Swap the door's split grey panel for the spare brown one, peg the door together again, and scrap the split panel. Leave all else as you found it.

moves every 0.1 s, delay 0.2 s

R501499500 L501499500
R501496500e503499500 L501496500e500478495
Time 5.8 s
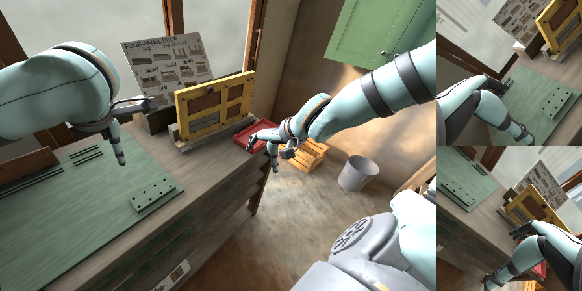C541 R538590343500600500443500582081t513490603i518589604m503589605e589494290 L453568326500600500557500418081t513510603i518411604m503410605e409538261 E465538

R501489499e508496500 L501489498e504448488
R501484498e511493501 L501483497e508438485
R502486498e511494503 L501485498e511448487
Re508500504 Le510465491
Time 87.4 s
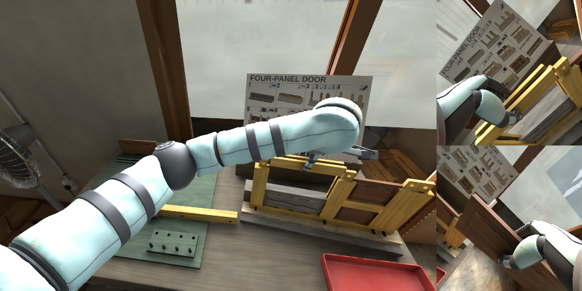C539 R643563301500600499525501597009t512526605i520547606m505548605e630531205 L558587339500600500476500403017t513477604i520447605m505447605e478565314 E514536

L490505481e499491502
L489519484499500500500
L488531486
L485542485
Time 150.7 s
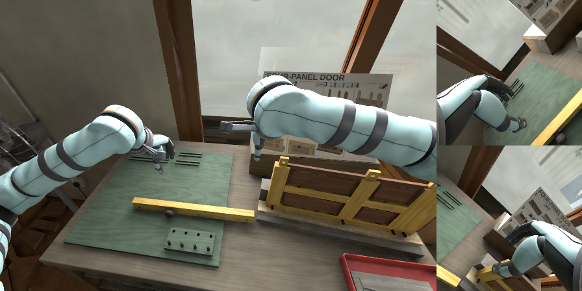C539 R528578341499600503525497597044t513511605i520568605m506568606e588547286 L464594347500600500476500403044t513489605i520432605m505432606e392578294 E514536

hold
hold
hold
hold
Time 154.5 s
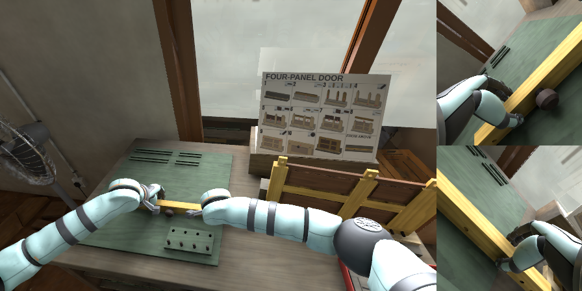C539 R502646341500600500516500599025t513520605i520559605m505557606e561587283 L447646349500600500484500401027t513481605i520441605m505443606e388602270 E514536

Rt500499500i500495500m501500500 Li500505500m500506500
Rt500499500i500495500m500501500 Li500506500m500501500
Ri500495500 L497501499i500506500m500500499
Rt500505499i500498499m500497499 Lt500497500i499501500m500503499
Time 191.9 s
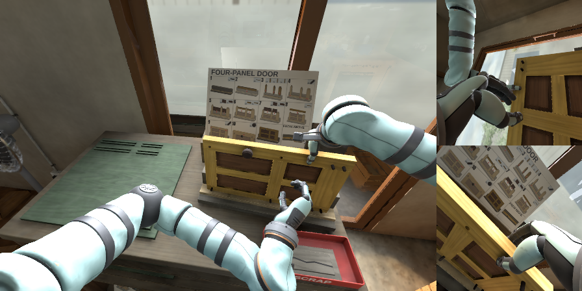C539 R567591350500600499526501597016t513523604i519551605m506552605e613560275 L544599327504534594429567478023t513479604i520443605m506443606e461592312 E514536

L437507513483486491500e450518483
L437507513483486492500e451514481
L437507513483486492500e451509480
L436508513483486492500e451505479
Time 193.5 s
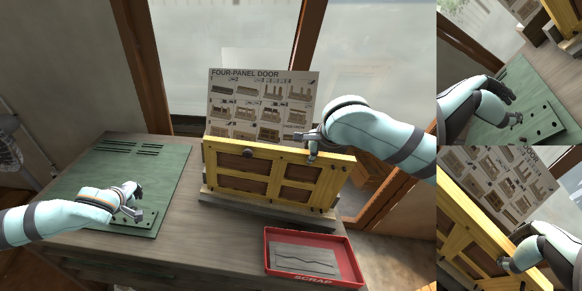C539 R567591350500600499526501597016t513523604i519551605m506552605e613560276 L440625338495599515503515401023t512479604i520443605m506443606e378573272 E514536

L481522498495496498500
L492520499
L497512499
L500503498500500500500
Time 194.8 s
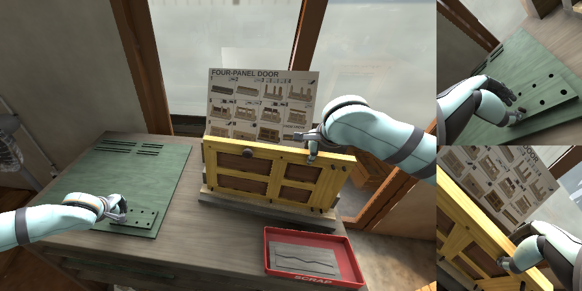C539 R567591350501600499526501597016t513523604i519551605m506552605e613560276 L424640336500600501514501401018t513476604i520446605m506446606e375570266 E514536

Lt500496500i500505500m500506499
Lt500495500i500505500m500506499
Lt500495500i500506500
Lt500499499i500502499m499501499
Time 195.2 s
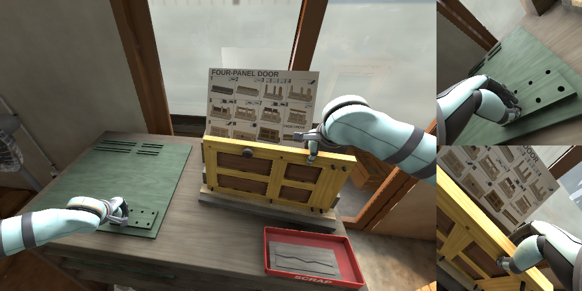C539 R567591350501600499526501597016t513523604i519551605m506551605e613560276 L424644336500600501514500401006t513471605i520452605m506453606e376573266 E514536

Lt500497498i499502498
Lt500496498i499503498m500502499
Lt501494499m500503500
L500495499i500503499
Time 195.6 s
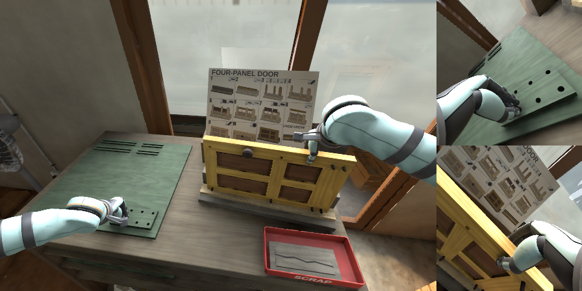C539 R567591351501600499526501597016t513523604i519551605m506551605e613560276 L424644336500600501514501401001t512470604i520455606m505457605e376573266 E514536

L500487499
L501480499
L501475499
L504474499501501501500e499478506
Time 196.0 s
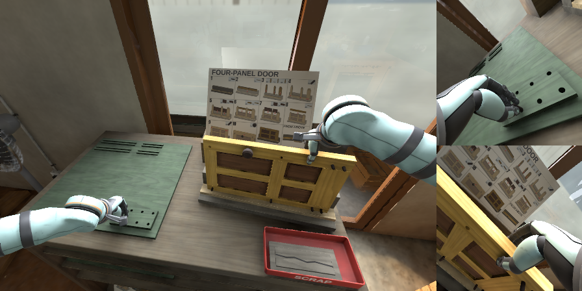C539 R567591350501600499526501597016t513523604i519551605m506551605e613560276 L424641336500600501514501401000t512468604i521455606m505459605e375571266 E514536

L511477500504502502500
L522479501508504502500t501497499i498505499
L533480502512507503500
L543479503515509505500
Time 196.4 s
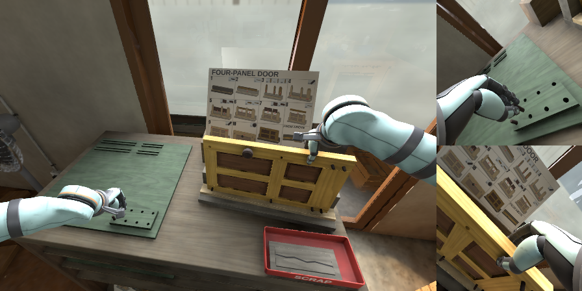C539 R567591350501600499526501597016t513523604i519551605m506552605e613560276 L427631337499600504513504401000t512467604i521455606m505459605e375563268 E514536

L552476503518510506500
L557475503520511506500
L558476502521511506500e532548523
L558477500522512506500e536541524
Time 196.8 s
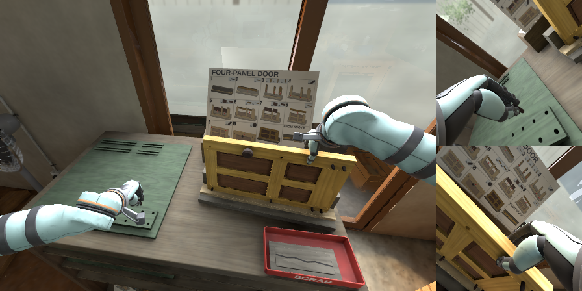C539 R567591350501600499526501597016t513523604i519551605m506552605e613560276 L445622339494596526499526403000t512468604i521455606m505459605e380578273 E514536

L559479498522513506500e538535524
L559481496522512506500e540528524
L557483495522512506500e539519524
L557485493523513507500e537512524
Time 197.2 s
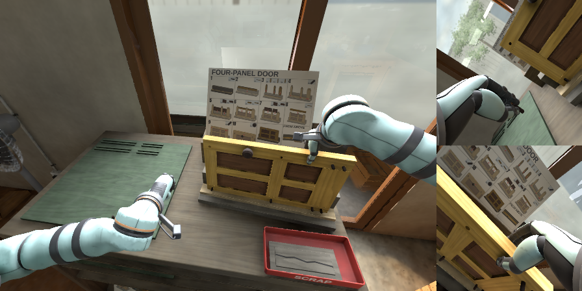C539 R567591350501600499526501597016t513523604i519551605m506551605e613560276 L470611340492582556479554419000t512468604i521455606m505459605e395597283 E514536

L556487491523513507500e537507524
L555488490522513507500e536502524
L555489489522513507500e536498525
L555490490522513507500e537493525
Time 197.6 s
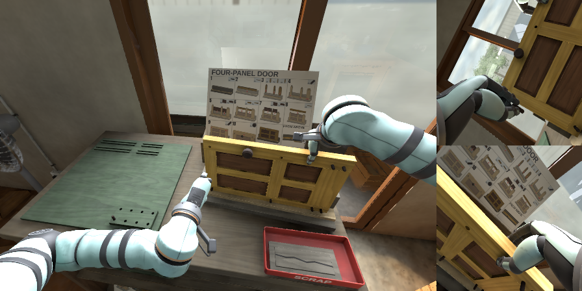C539 R567591350501600499526501597016t513523604i519551605m506551605e613560276 L495604338497557582460575446000t512468604i521455606m505459605e413604293 E514536

L555490490521514507500e538489524
L553490491521513507500e537486523
L549491493520512506500t502496499m500499500e535484521
L543492500517511505500e530481519
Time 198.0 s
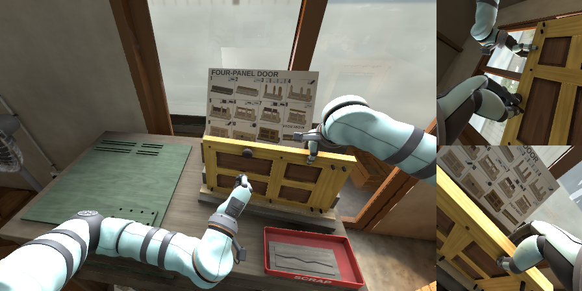C539 R567592350501600499526501597016t513522604i519551605m506551605e613560276 L520598334510527596445582482000t512468604i521455606m505459605e430603304 E514536

L536494510515510504500
L526497517511509503500
L514499521507506502500
L505500518503503501500
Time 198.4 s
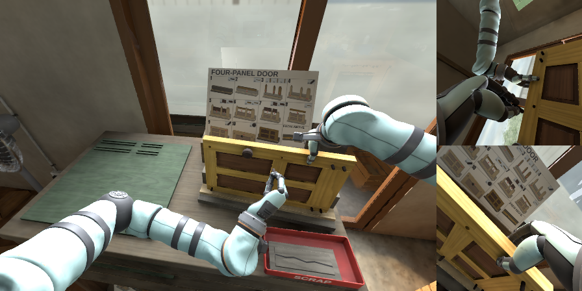C539 R567591350500600499526501597016t513523604i519551605m506551605e613560275 L540593334524501597439578514000t512468604i521455606m505459605e444595312 E514536

L500499509501502500500
hold
hold
hold
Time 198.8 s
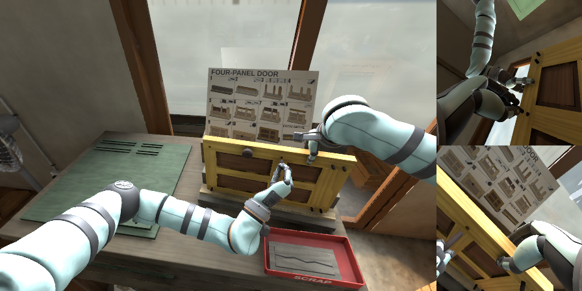C539 R567591350500600499526501597016t513523604i519551605m506551605e613560275 L545593340529495595439576523000t512468604i521455606m505459605e447591314 E514536

L498502502501504500500
L497503504502508499500
L497502504501506499500
L499500503
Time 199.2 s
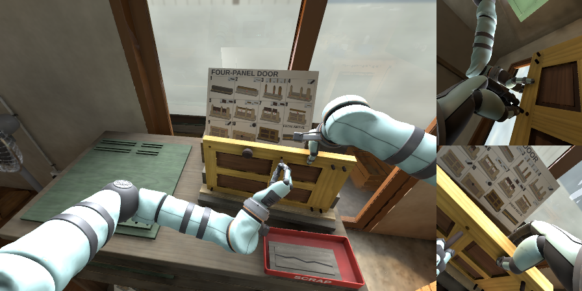C539 R567591350500600499526501597016t513522604i519551605m506552605e613560275 L545594341532494594440576525000t512468604i521455606m505459605e446591314 E514536

L500498504
L499497504
L500497502
L501497501
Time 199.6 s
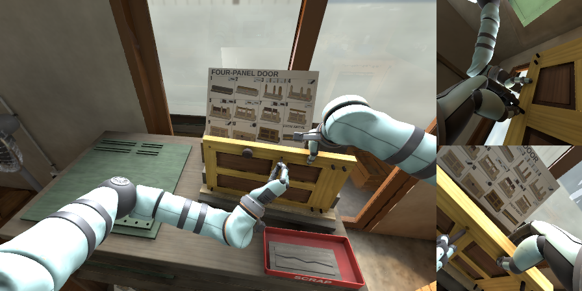C539 R567591350500600499526501597016t513523604i519551605m506551605e613560275 L545595343537493593442576529000t512468604i521455606m505459605e445589315 E514536

L501499500e504496502
L501500499e504497502
L500501500e501500500
L498501501
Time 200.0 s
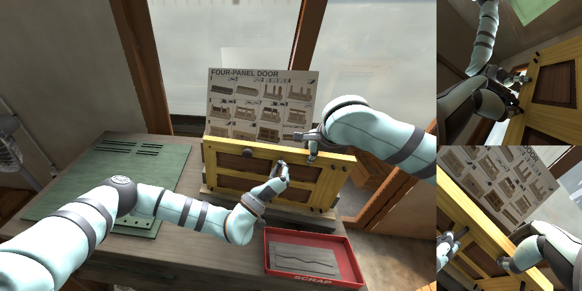C539 R567591350500600499526501597016t513522604i519551605m506552605e613560275 L545594344537493593442576529000t512468604i521455606m505459605e446588316 E514536

L497499501
L497497501
L499497501
L501498502
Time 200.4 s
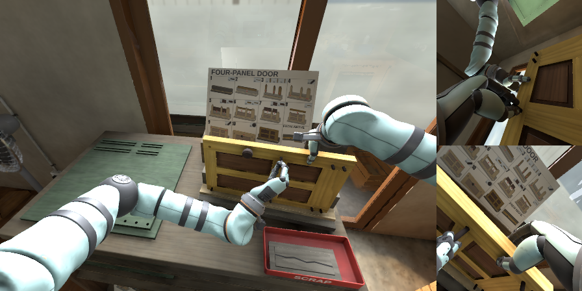C539 R567591350500600499526501597016t513523604i519551605m506552605e613560275 L545595345537493593442576529000t513468604i521455606m505459605e446588316 E514536

L501498503
L501498504
L501499504
L500499505
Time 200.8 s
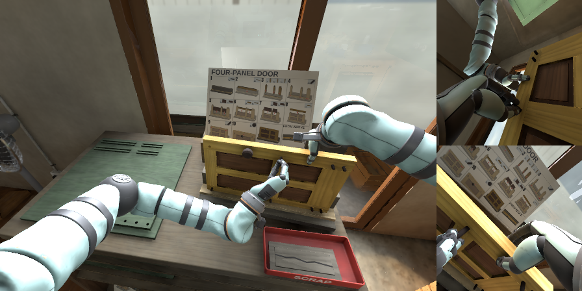C539 R567591350500600499526501597016t513523604i519551605m506552605e613560275 L546594346537493593442576529000t513467604i521455606m505459605e446588316 E514536

L500499505t500497499i499503498m500501500
L500499505
L500499503
hold
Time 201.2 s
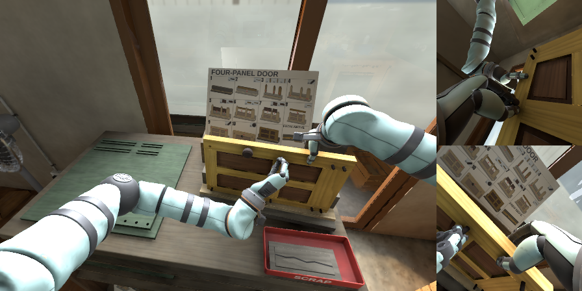C539 R567591350500600499526500597016t513523604i519552605m506552605e613560275 L546594348537493593442576529000t513467604i521455606m505459604e447587316 E514536

hold
L499499499
hold
hold
hold
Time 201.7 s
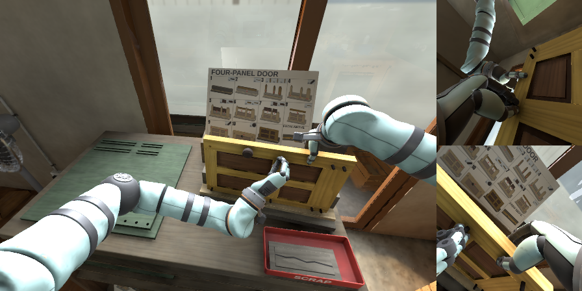C539 R567591350500600499526501597016t513523604i519552605m506552605e613560275 L546594348537493593442576529000t513466604i521455605m505459605e447587316 E514536

hold
L499499501t501500500i499501500m500498500
Lt500506500i500495500m501491501
Lt500511501i500490500m500489501
Lt500511501i500490500m500488501
Li499492499m500486501
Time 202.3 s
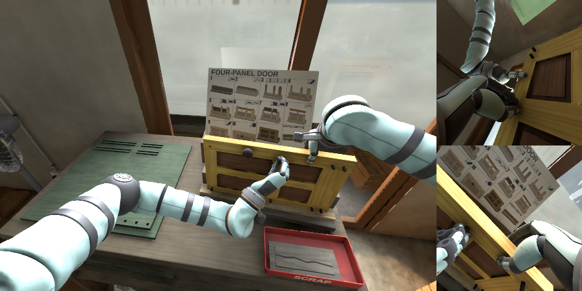C539 R567591350500600499526501597016t513523604i519552605m506552605e613560275 L546594349537493593442576529000t513468604i521453606m505457604e447587316 E514536

Lt500506500i499497500m500492500
L499498498m500497500
L496499491t500504500
L493499481499499500500m500501500
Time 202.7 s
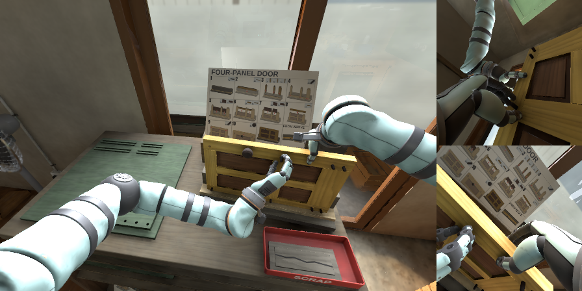C539 R567591350500600499526501597016t513523604i519552605m506552605e613560275 L546594349537493593442576529020t513476605i520443605m505443605e447587316 E514536

L492498471497495501500t500499500
L491497466495492501500e498515491
L485498470493491500500
L476500479490490499500
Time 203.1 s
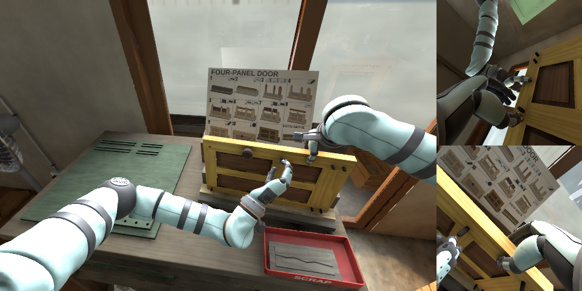C539 R567591350500600499526501597016t513523604i519551605m506552605e613560275 L545595343535494593441577527025t513480605i520443606m505442605e444591314 E514536

L466504492487490497500
L458507502485490495500e470514486
L448508507482489494500e463511484
L442510509480488493500e457510479
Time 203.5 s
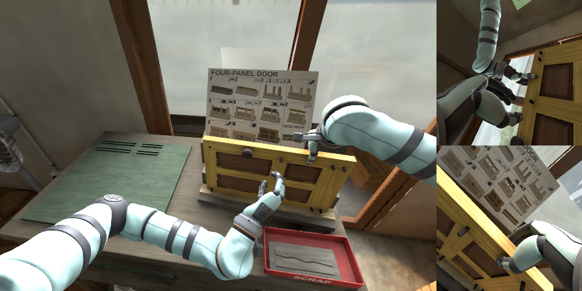C539 R567592350500600499526501597016t513523604i519551605m506552605e612560276 L534596333520510597439579504023t513479605i520443606m505443605e438599309 E514536

L440510510479488493500e456507475
L439510510478487493500e456503475
L439511509478487493500e457498475
L439512509479487493500e458493474
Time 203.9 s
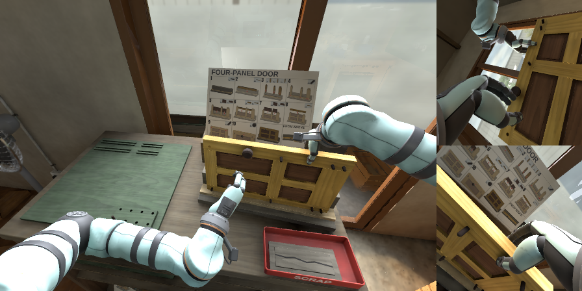C539 R567591350500600499526501597016t513523604i519551605m506552605e613560275 L513601335508534594447581475023t513479605i520443606m505443605e420602300 E514536

L439513508479487493500e458486474
L438514507479487494500e459479475
L438514505479487494500e460471476
L439515503479487494500e461463478
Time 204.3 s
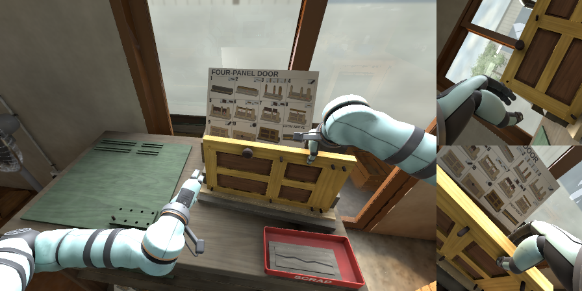C539 R567591350500600499526501597016t513523604i519551605m506552605e613560275 L483608340497566575465569437023t513479605i520443606m505443605e401598289 E514536

L439516502479487494500e464454479
L439517501479487494500e469447480
L439517499480488494500e475439481
L440518498480488494500e482437484
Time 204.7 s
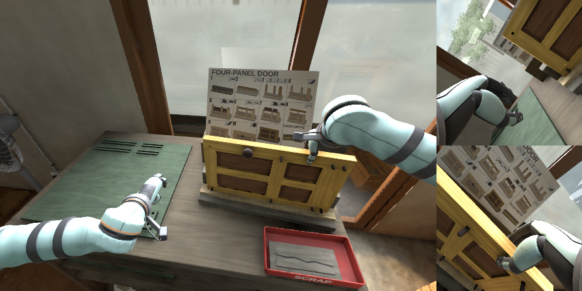C539 R567591350500600499526501597016t513523604i519551605m506552605e613560276 L456616340493587548484547413023t513479605i520443606m505443605e383582278 E514536

L442517497480489494500
L446517497482490495500
L456517498485491496500
L467519498489493497500
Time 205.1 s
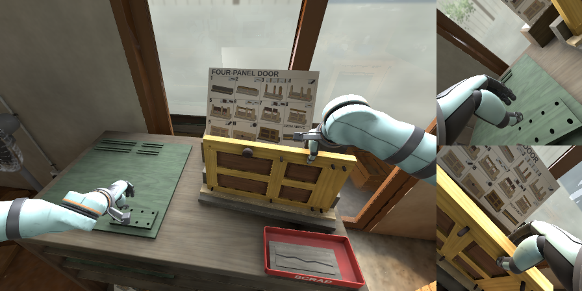C539 R567591350501600499526501597016t513523604i519551605m506552605e613560276 L430625339496598518503519402023t513479605i520443606m505443605e375554271 E514536

L480521498494496499500
L491520498497498500500
L498511499
Rt503523492i499490496 L500503499
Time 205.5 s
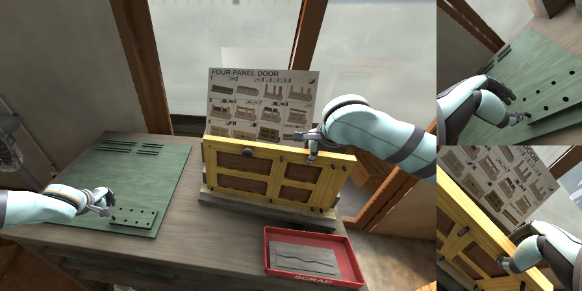C539 R567591350501600499526501597016t513523604i519551605m506552605e613560276 L415633338500600502513502401023t513479605i520443606m505443605e375549270 E514536

hold
hold
L501498499
hold
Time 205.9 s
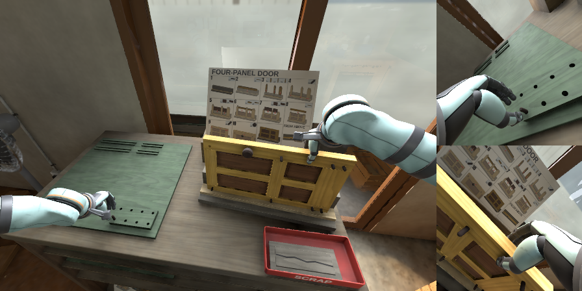C539 R567591350501600499526501597016t513523604i520551605m506552605e613560276 L414638338500600500514500401023t513479605i520443606m505443605e375552269 E514536

L501502499t500495500i500506500m500505500
L501509498
L501512498t500495500i500507500m500505500
L501510499t500495500i500507499m500505500
L501506499t500496500i500507499m500505500
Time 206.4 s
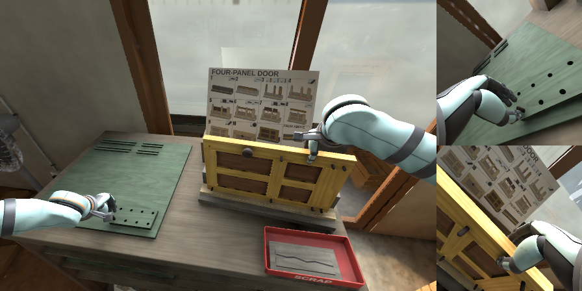C539 R567591350501600499526501597016t513523604i520551605m506552605e613560276 L414640338500600500514500401016t513475605i520447606m505446605e375555269 E514536

Lt500495500i500506500m500505500
L500499499t500495500i500505500m500505500
Lt500495500m500505500
Lt500498499i500502499m500501499
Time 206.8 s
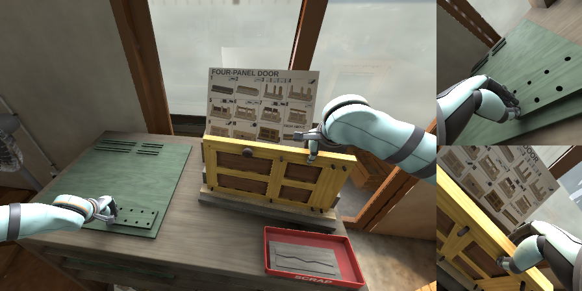C539 R567591350501600499526501597016t513523604i520551605m506552605e613560276 L415643337500600500514500401003t513470605i520455606m505453605e375559269 E514536

Lt500497498m500501498
hold
Lt500496499i500502500m500503499
L500494499
L500487499
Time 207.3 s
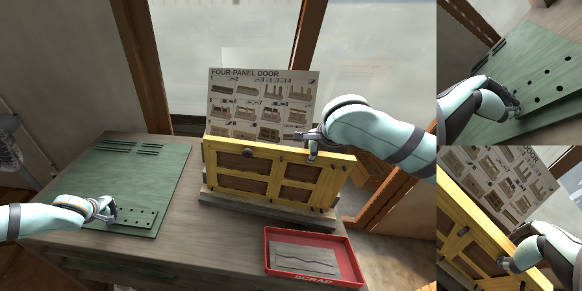C539 R567591350501600499526501597016t513523604i520551605m506552605e613560276 L415643338500600500514500401000t513468604i520457605m505453605e375559269 E514536

L501480499
L501476499
L504475499502501500500
L510476500506503501500
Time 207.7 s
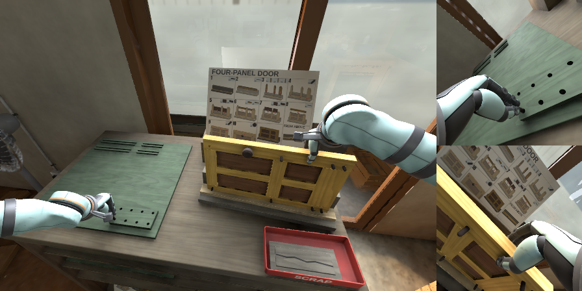C539 R567591350501600499526501597016t513523604i520551605m506552605e613560276 L415640338500600501514501401000t513468604i521458605m505454605e375554269 E514536

L518480500510505502500
L527484500515507503500
L533485501520508503500
L538484502523509503500
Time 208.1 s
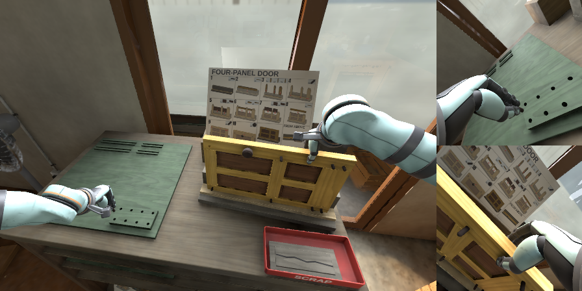C539 R567591350501600499526501597016t513523604i520551605m506552605e613560276 L419629338498600509510509401000t513468604i521458605m505454605e375547269 E514536

L540483501524510503500e501545498
L540483501524510504500
L540483502524510504500
L540484502524510503500
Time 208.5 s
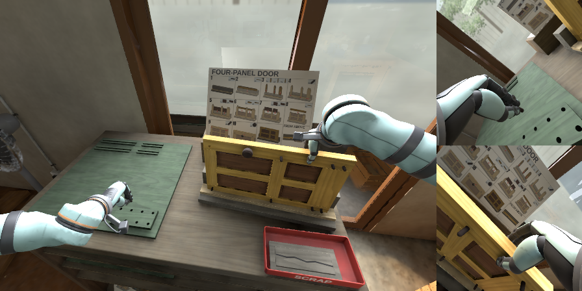C539 R567591350501600499526501597016t513523604i520551605m506552605e613560276 L435622340497591540496540409000t513468604i521459605m505454605e375562268 E514536

L540484502524510504500e515542505
L540484502524510504500e517536509
L540483502524511504500e518531510
L540482501524511504500e519525512
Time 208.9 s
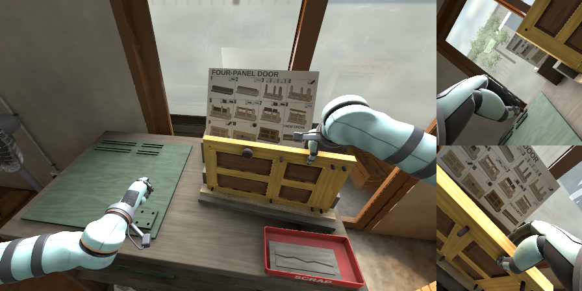C539 R567591351501600499526501597016t513523604i520551605m506552605e613560276 L450616342499575567482566427000t513468604i521459605m505454605e380582269 E514536

L539481501524511504500e520520516
L539480500524511504500e520516519
L539480500524511504500e520512521
L538479501524511504500e521508523
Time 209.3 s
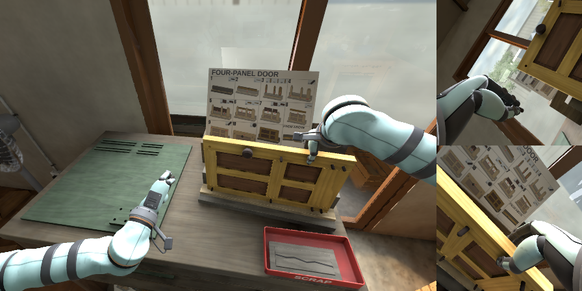C539 R567591350501600499526501597016t513523604i520551605m506552605e613560276 L470606344509542590467587462000t513468604i521459605m505454605e388594274 E514536

L535481506522510503500e521505526
L531485515519509502500e522502528
L524490521515507501500
L514495521509505501500
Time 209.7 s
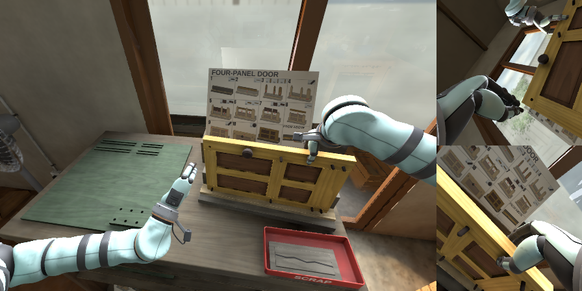C539 R567591350501600499526501597016t513523604i520551605m506552605e613560276 L486596345521509597460592500000t513468604i521459605m505454605e397598284 E514536

L507498515504503500500
L502498506
hold
hold
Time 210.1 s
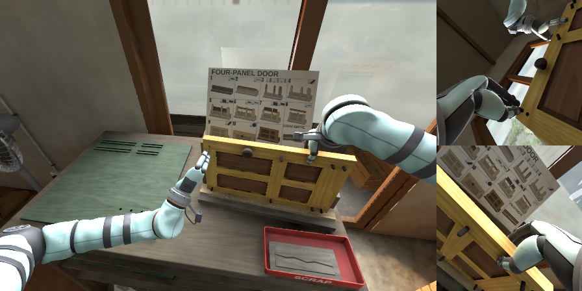C539 R567591350501600499526501597016t513523604i520551605m506552605e613560275 L493594353528495596460590517000t513468604i521459605m505454605e403598291 E514536

hold
hold
L501499499
hold
L500499499
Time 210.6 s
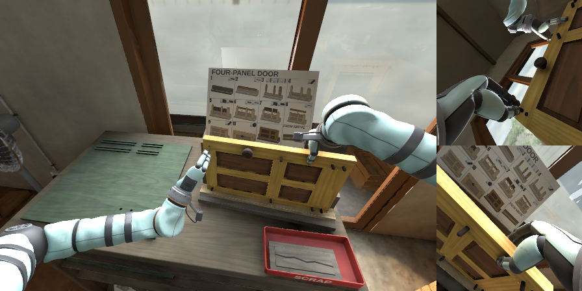C539 R567591350501600499526501597016t513523604i520551605m506552605e613560275 L494593354529494596460590517000t513468604i521459605m505454605e404598292 E514536

hold
hold
L500500501500497500500
L500500503500495501500
L500499503
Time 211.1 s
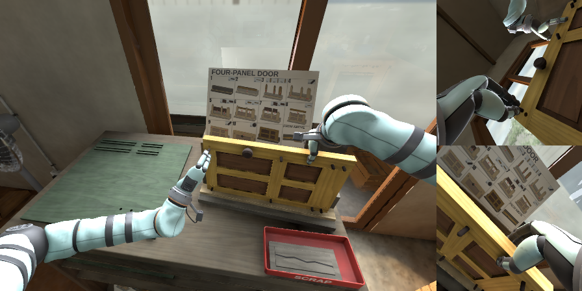C539 R567591350501600499526501597016t513523604i520551605m506552605e613560275 L494594354528494596460590517000t513468604i521459605m505454605e404598292 E514536

L500499503500499500500
L500499503
L500498503
L501497502
